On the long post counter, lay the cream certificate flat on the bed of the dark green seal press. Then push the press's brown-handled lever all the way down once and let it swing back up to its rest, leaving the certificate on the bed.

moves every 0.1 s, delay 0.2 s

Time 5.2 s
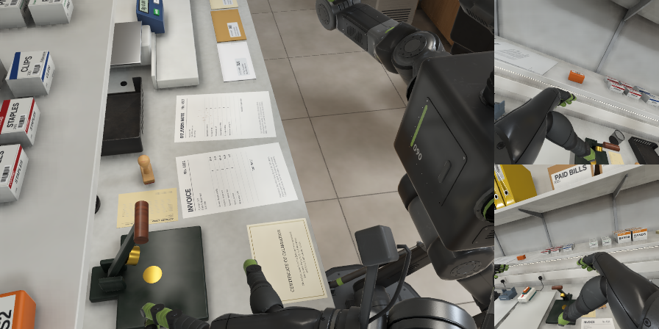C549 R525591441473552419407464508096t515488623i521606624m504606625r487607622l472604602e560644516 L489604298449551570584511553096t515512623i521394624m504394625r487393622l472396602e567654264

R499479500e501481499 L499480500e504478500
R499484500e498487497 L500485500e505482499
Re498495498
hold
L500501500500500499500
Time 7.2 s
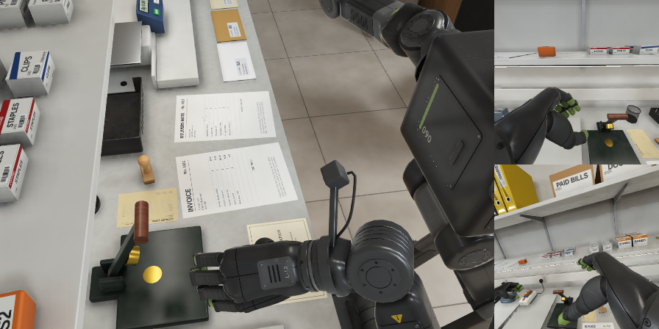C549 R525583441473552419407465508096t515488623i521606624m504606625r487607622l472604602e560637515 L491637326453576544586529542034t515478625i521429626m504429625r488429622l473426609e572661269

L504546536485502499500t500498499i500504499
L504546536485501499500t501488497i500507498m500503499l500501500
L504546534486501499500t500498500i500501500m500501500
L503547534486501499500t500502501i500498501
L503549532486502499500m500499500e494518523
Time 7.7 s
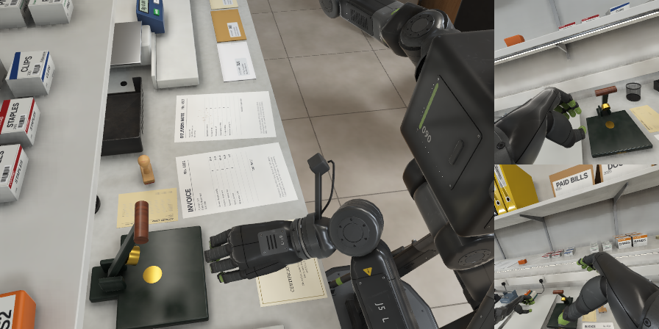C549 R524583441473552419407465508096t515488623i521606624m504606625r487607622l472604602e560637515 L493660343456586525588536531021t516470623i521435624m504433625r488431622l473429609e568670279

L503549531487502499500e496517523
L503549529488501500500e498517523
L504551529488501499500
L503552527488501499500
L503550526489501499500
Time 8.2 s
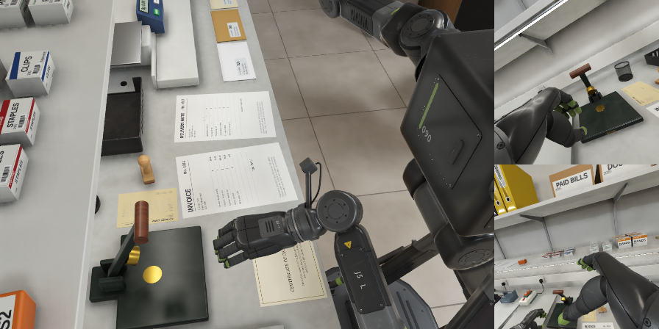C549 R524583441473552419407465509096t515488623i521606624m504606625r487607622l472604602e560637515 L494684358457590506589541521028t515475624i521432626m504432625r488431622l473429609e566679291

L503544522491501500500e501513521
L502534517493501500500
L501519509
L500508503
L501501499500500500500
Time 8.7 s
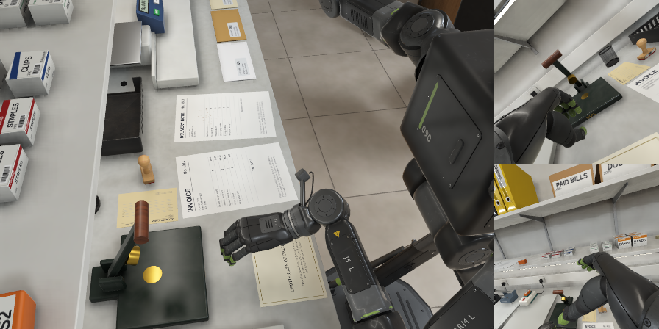C549 R524583441473552419407465508096t515488623i521606624m504606625r487607622l472604602e560636515 L495703367458591494589542514028t515475624i521432626m504432625r488431622l473429609e566685299

hold
hold
L501513500
L502527501
L503536501
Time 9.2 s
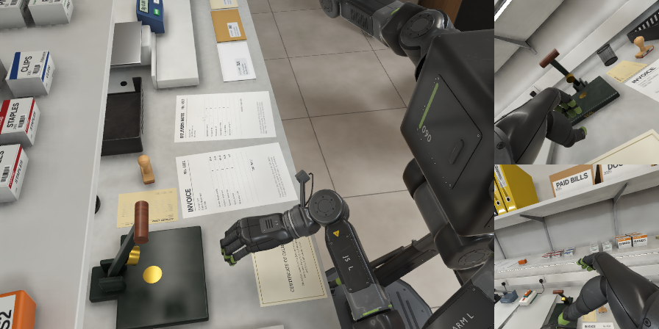C549 R525583441473552419407465508096t515488623i521606624m504606625r487607622l472604602e560636515 L495705367458590494589543513028t515475624i521432626m504432625r488431622l473429609e567686300

L503532501500499500500e508507503
L503524500
L503514500
L506507500t500501500
L509506500
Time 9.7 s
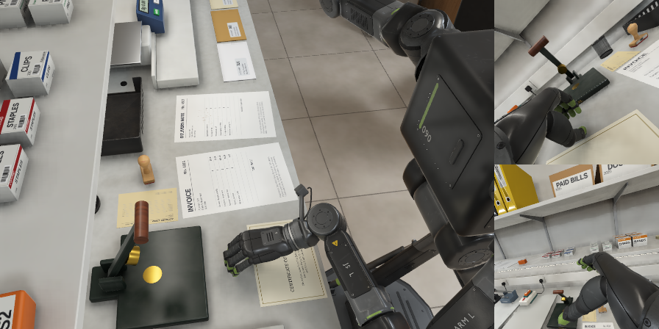C549 R525583441473552419407465508096t515488623i521606624m504606625r487607622l472604602e560636515 L497718368458590493589543514025t515472624i521432626m504432625r488431622l473429609e571689301

L513504501t500507502
L518503501t500510502
L521502501t499512503
L522503501t499514503
L518503501t499515503
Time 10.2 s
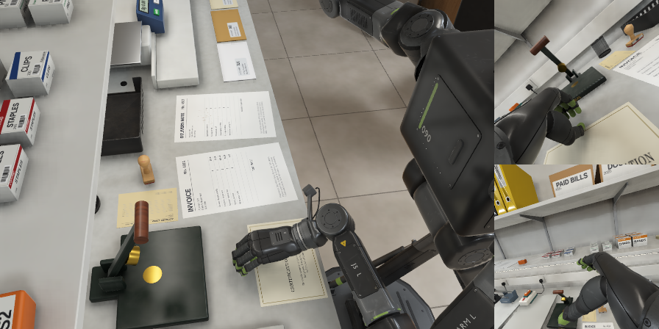C549 R524583441473552419407465508096t515488623i521606624m504606625r487607622l472604602e560636515 L503719369458590494589543514020t516467623i521432626m504432625r488431622l473429609e574691301

L514503501t499516502e504501499
L507499500t499517502
L503494499t499518502
L501489498t499517502
L503485499500501500500
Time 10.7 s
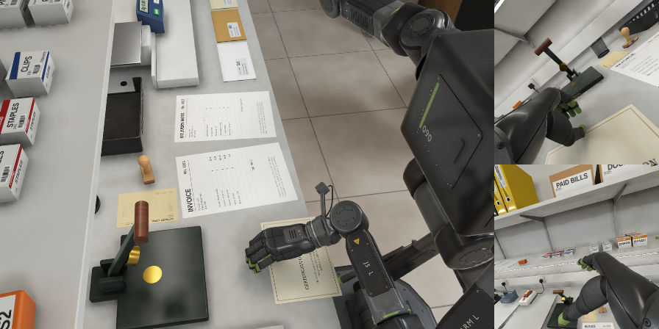C549 R525583441473552419407465508096t515488623i521606624m504606625r487607622l472604602e560637515 L508717370458590494589543514029t515476624i521432626m504432625r488431622l473429609e576691301

L511486500501505503500t499504500
L521490501501510506500t500492499
L530494503502515508500t500489499e516495474
L535495504502517510500t501490499e518492470
L538497504503518510500e521491469
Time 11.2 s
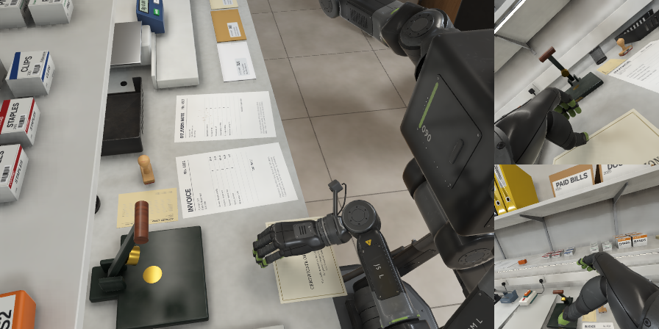C549 R524583441473552419407465508096t515488623i521606624m504606625r487607622l472604602e560636515 L514712371453588498588547507035t514482625i521432626m504432625r488431622l473429609e578691298

L539499504503518510500e524490470
L539501503503518510500t500499500e524489471
L539501503503518511500e522487473
L540502503503519511500e521486475
L539502504503519511500e519486477
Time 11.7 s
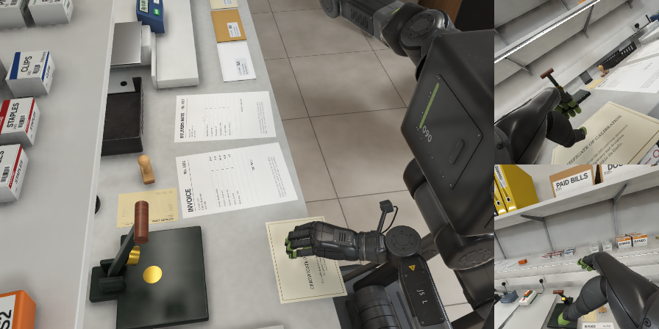C549 R525583441473552419407465508096t515488623i521606624m504606625r487607622l472604602e560637515 L533711374440578519576563482028t515475624i521432626m504432625r488431622l473429609e590685281

L538503504503518510500e516487481
L535507503503517509500e512488485
L527519502502513507500e508494492
L517529501501509505500e504501500
L505528499501502503500e502507506
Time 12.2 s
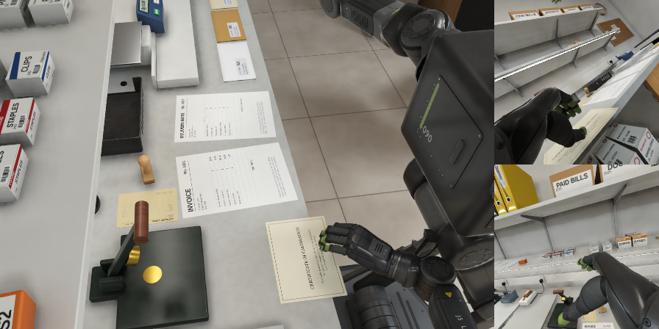C549 R525583441473552419407464508096t515488623i521606624m504606625r487607622l472604602e560637515 L550713377436567539558574467028t515475624i521432626m504432625r488431622l473429609e597680274

L495520498501495501500
L486510497500488500500
L481503496500485499500
L482500496500485499500
L487500496500488500500
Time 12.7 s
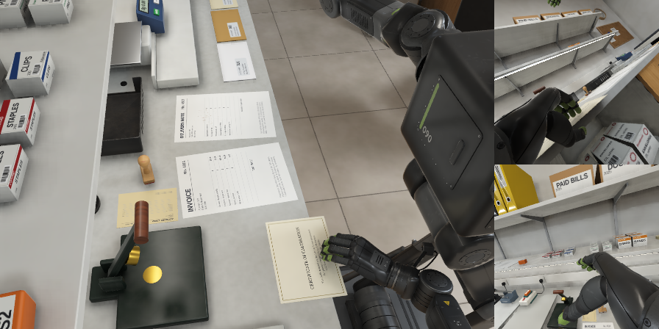C549 R525583441473552419407465508096t515488623i521606624m504606625r487607622l472604602e560637515 L549723376431564534557577472028t515475624i521432626m504432625r488431622l473429609e599685278

L492500497500493500500
L497499498500497500500
hold
hold
L499500499
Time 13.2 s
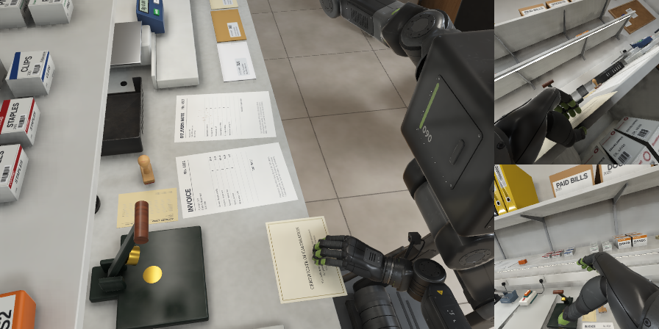C549 R525583441473552419407464508096t515488623i521606624m504606625r487607622l472604602e560637515 L545723375428564526561577478028t515475624i521432626m504432625r488431622l473429609e600688281

hold
hold
L498500498
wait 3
L501498499504500499500t500497500i500504500m500502500r500503500l500503500
L502497499508499499500t500495500i500506500m500504500r500505500l500505500
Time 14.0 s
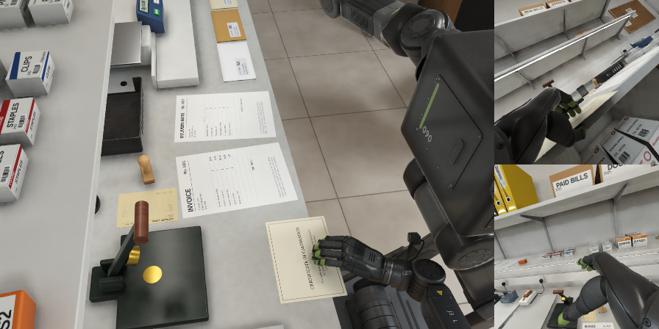C549 R525583441473552419407464508096t515488623i521606624m504606625r487607622l472604602e560637515 L545723375428564526560577478028t515475624i521432626m504432625r488431622l473429609e600687281

L503496499511499499500i500506500m500504500r500505500l500505500
L502496498511498499500t500495500i500506500m500504500r500505500l500505500
L502495498511499499500t500496500i500506500m500504500r500505500l500505500
L501495498511499499500t500496500i500506499m500504500r500505500l500505500e499499500
L500495498511499498500t500496500i500507499m500504500r500505500l500505500e498499500
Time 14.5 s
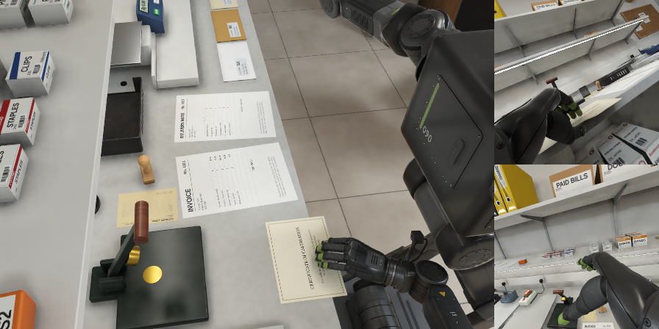C549 R525583441473552419407464508096t515488623i521606624m504606625r487607622l472604602e560637515 L546721375428561535562578491014t515468624i521440626m504437625r488438622l472436609e601688281

L499495499511498498500t500496500i500506500m500504500r500505500l500505500
L499496499511498499500t500496500m500504500r500505500l500505500
L499497498510499499500t500495500i500504500m500504500r500505500l500506500
L499498498506499499500t500495500m500505500r500504500
L499497498t499500500m500505500r500501500
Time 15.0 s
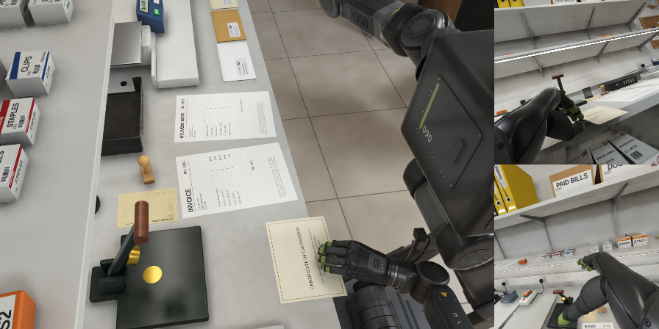C549 R525583441473552419407465508096t515488623i521606624m504606625r487607622l472604602e560637515 L546719375429555543563577506003t515463624i521448626m504443625r488445622l472443609e601688281

L497488499501500502500m500505500
L493477498500500504500t500494498i500504499m500499500r500502499l500505500
L485463498499500507500t501487496i499506498m500499499
L478454496499500508500t502482494i499508497m500501498r500502499e486491491
L468452494499500509500i499509496r501502499e480488491
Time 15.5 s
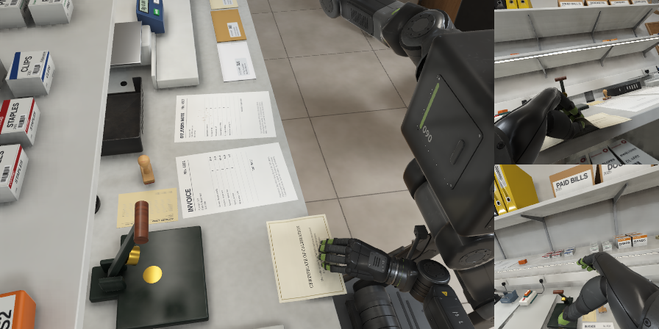C549 R525583441473552419407464508096t515488623i521606624m504606625r487607622l472604602e560637515 L544711375426551544560579509000t515461624i521449626m504447625r487448622l472450610e601686280

L460456493499500508500t502486495i499510496r501503499e477487492
L452465492i499511496e475487494
L446474491500500503500r500502499e473487495
L442485490500500500500e472487497
L440493489501500498500e473487499
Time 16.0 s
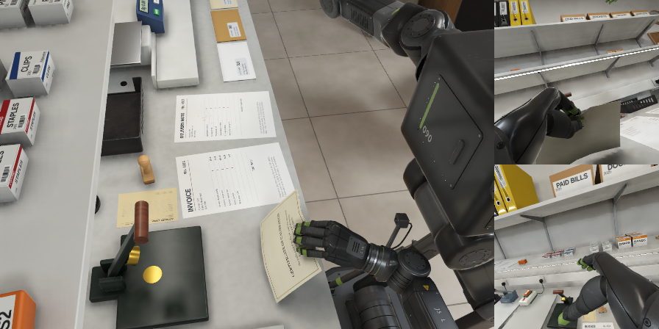C549 R525583441473552419407465508096t515488623i521606624m504606625r487607622l472604602e560637515 L524691372421544544551585507000t515460624i521449626m504448624r488449621l472451609e589680276

L439498489501500497500e473487501
L438499488501500497500e473488503
L438498489500500497500e473488505
L438499488500500497500e473489507
L439499489500500497500e473489509
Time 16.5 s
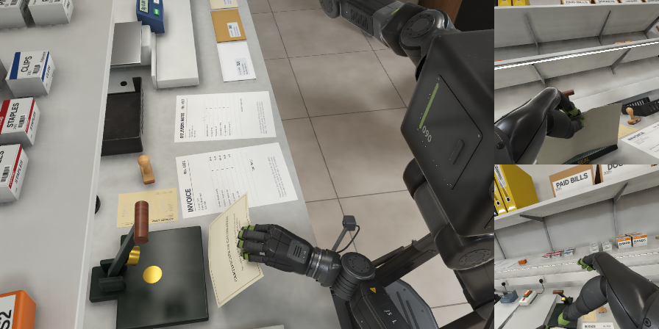C549 R525583441473552419407465509096t515488623i521606624m504606625r487607622l472604602e560637515 L494690367423546544555583508000t515460624i521449626m504448624r488448621l472451609e576674276

L440500489501500496500e474491511
L443502489501500496500e475492514
L449507490500500496500e478495515
L468521493500500496500e487502515
L488535497500500495500e497510513
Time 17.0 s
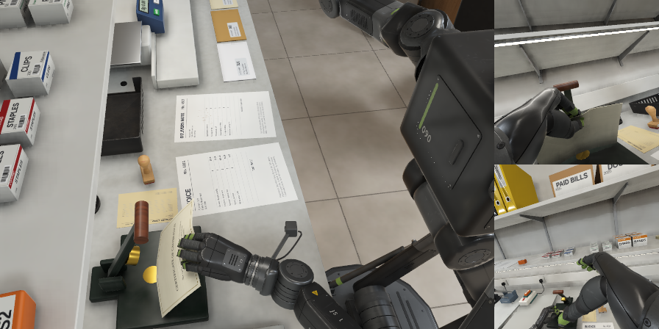C549 R524583441473552419407465509096t515488623i521606624m504606625r487607622l472604602e560637515 L468690362426550545559581508000t515460624i521449626m504448624r488448621l472451609e566670281

L505544499501500494500e505515510
R502499498 L513543501501500494500e508515508
L516537501500499495500e508513506
L514529501500499496500
L508517500
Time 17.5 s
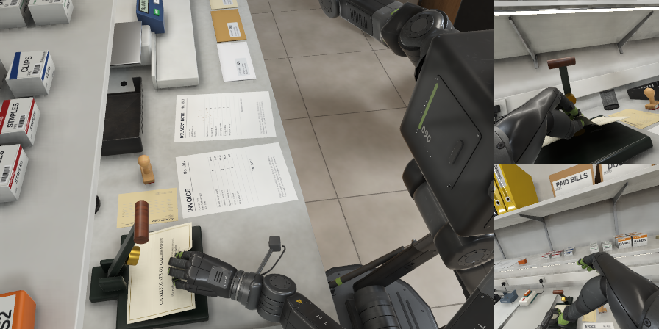C549 R524583441473552419407465508096t515488623i521606624m504606625r487607622l472604602e560637515 L465707361431555546566575509000t515460624i521449626m504448624r487448621l472451609e564674286

hold
L501501499
L500501499500500499500
hold
hold
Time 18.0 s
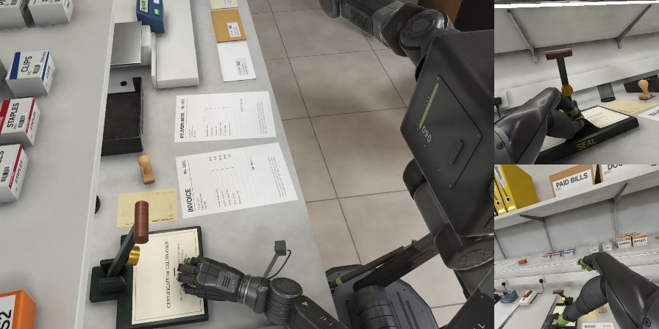C549 R525583441473552419407465508096t515488623i521606624m504606625r487607622l472604602e560637515 L468713362432557545568573509000t515460624i521450626m504447624r487447622l472451609e566677287

hold
L500500499t501493498i499505499m500501500r500501500
L500499499t501500500i500499500m500501500r500501500
L500498499t500501500m500499500r500499500l500499500
L500497499t500501500i500498501m500498500r500498500l500498500
L503496499t500501499i500496501m500497500r500497500l500497500
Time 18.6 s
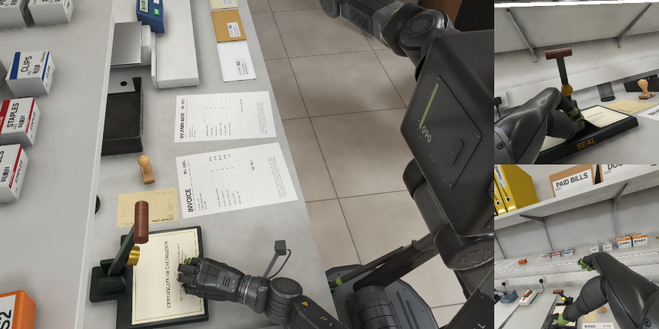C549 R525583441473552419407465508096t515488623i521606624m504606625r487607622l472604602e560637515 L468713362432558545568573509000t515463625i521450625m504448624r487447622l472451609e566677287

L506497500t500501499i500492502m500496500r500497500l500496500
L513498501t500507499i500485500m500491500r500492500l500490500
L517499502i500486500m500493501l500488500
L521497502t500504500i500491499m500496501l500491500
L520494502i500498499m500499501l500494500
